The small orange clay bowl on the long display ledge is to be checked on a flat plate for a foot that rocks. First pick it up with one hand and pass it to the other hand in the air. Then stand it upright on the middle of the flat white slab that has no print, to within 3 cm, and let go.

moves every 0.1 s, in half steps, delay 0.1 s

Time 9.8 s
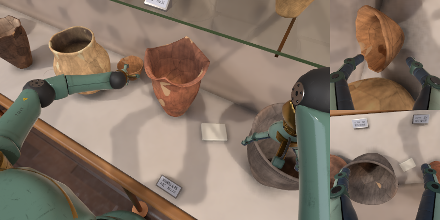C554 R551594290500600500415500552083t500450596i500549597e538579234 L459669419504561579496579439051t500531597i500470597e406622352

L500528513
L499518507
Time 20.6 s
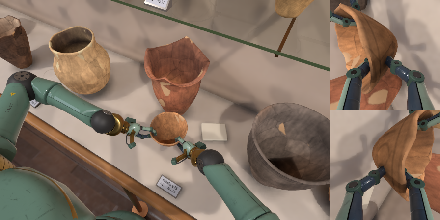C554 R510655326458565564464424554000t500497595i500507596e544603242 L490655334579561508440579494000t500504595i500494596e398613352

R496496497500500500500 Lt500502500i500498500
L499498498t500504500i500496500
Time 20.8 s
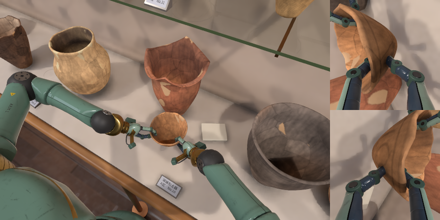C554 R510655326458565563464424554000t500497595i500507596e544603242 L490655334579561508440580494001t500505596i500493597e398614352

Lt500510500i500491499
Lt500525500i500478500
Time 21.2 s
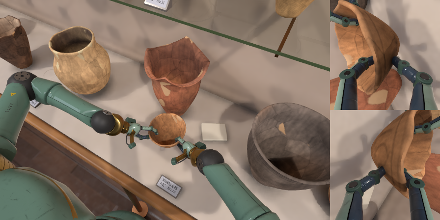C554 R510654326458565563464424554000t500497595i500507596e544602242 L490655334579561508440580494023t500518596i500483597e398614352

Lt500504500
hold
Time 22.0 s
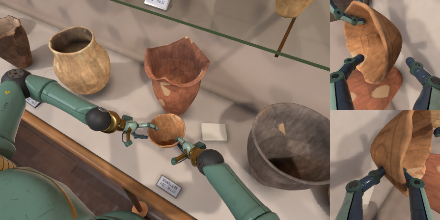C554 R510654326458565563464424554000t500497595i500507596e544602242 L487650334579561508440580494051t500531596i500470597e395610352

R509496491501512502500e501504488 L450438494
R513496487501518502500e501508479 L445446494
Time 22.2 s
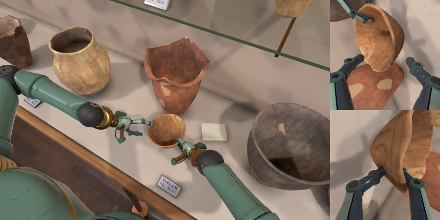C554 R511655326459565564465424555000t500497595i500507596e544602242 L483643334579560508440580494051t500531596i500470597e390605351

R519500484501524502500e500512473 L447458493
R524500486501530502500e500510473 L454470494
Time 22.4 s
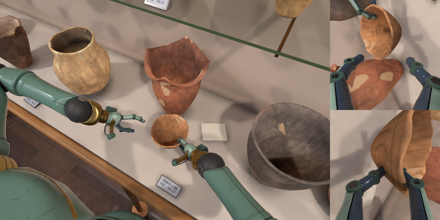C554 R512654324463565567469424557000t500497595i500507596e544603239 L477637333579561508440580494051t500531596i500470597e383602349

R529500490501534502500 L465482497
R529502494501536502500 L478488500
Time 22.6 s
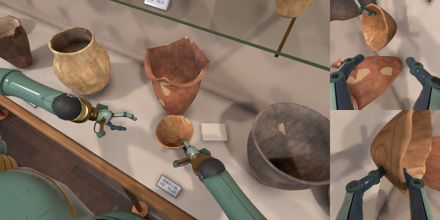C554 R515655323470565570476424560000t500497595i500507596e544604236 L472634333579560508440580494051t500531596i500470597e377600347

R530504498501536502500 L487492502
R531504504502536504500t500520486i500467469
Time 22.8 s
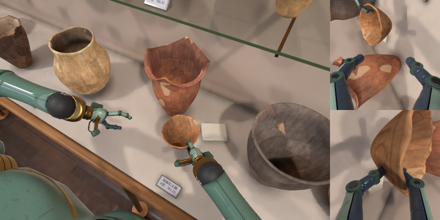C554 R519655322480565574485424563000t500497595i500507596e544606234 L469633333579560508440580494051t500531596i500470597e374600345

R530504510502536504500
R527504513501538502500 L499500498
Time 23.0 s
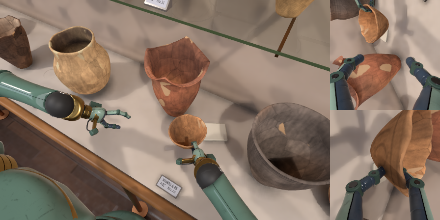C554 R523656323489564576495423564000t500497595i500507596e544608233 L469632333579561508440580494051t500531596i500470597e373600345

R525504519501538502500
R524506521504536503500
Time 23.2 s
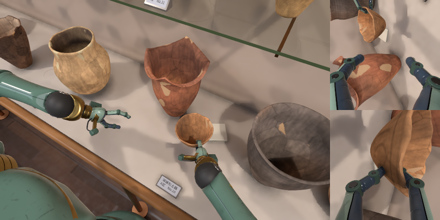C554 R526657325500564577504423564000t500497595i500507596e544610234 L469632333579561508440580494051t500531596i500470597e373600345

R523508524503536501500
R522508527501536502500
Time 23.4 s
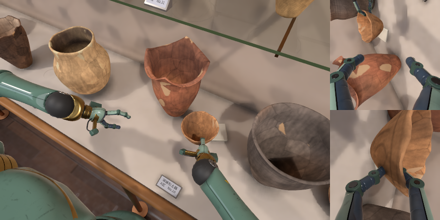C554 R529658327510564576514423562000t500497595i500507596e544611237 L469632333579561508440580494051t500531596i500470597e373600345

R521508532502536504500
R519510533501536502500
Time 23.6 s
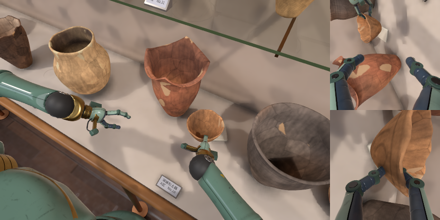C554 R532659331520564574523423560000t500497595i500507596e545613242 L469632333579561508440580494051t500531596i500470597e374600345

R524514535501526502500e494510550
R532518540500512500500e493506544
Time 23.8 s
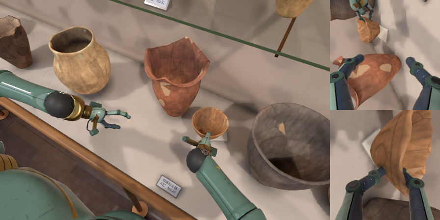C554 R535660334530564571532423556000t500497595i500507596e544615247 L469632333579561508440580494051t500531596i500470597e374600345

R531522536e493510535
R522524527e494512528
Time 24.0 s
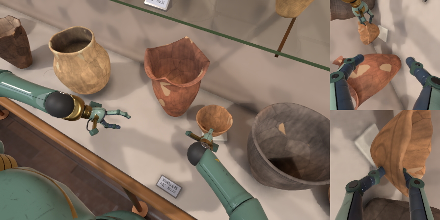C554 R538663339533564569535424554000t500497595i500507596e543616252 L469632333579560508440580494051t500531596i500470597e374600345

R514520518e495510521
R505514511e496508513
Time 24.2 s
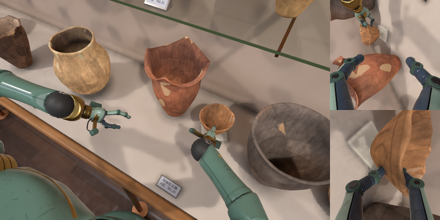C554 R541666342533564569535424554000t500497595i500507596e543617255 L469633333579561508440580494051t500531596i500470597e373600345

R502508504e497506508
hold
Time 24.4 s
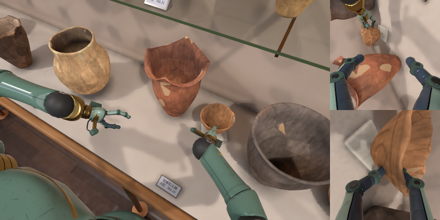C554 R542668344533564569535424554000t500497595i500507596e542618257 L469632333579561508440580494051t500531596i500470597e373600345

R499498498
hold
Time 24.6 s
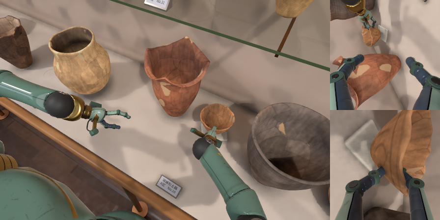C554 R542668344533564569535424554000t500497595i500507596e542618257 L469632333579561508440580494051t500531596i500470597e373600345

hold
Rt500520487i500467468
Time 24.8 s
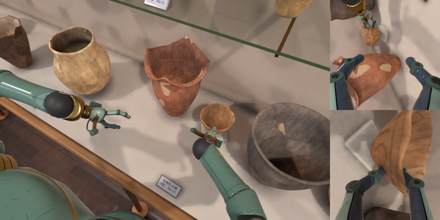C554 R542668344533564569535424554000t500497595i500507596e542618257 L469632333579561508440580494051t500531596i500470597e373600345

hold
R501496497
hold
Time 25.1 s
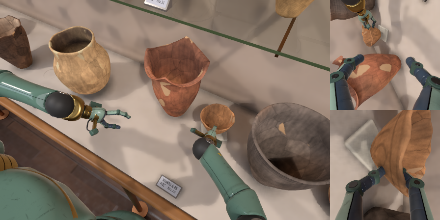C554 R542668344533564569535424554000t500496595i500506596e542618257 L469632333579561508440580494051t500531596i500470597e373600345

hold
R499500498504500500500
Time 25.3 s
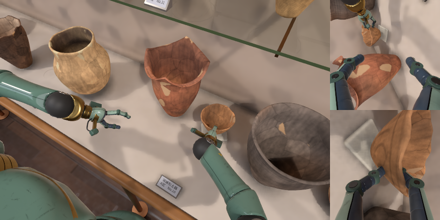C554 R542668344533564569535424554000t500496595i500506596e542618257 L469632333579561508440580494051t500531596i500470597e373600345

R501506497
R503512496505500502500
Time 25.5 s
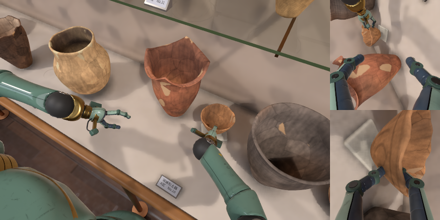C554 R542669344533564570535423554000t500496595i500506596e542618256 L469632333579561508440580494051t500531596i500470597e373600345

R502516499508500503500
R500514500
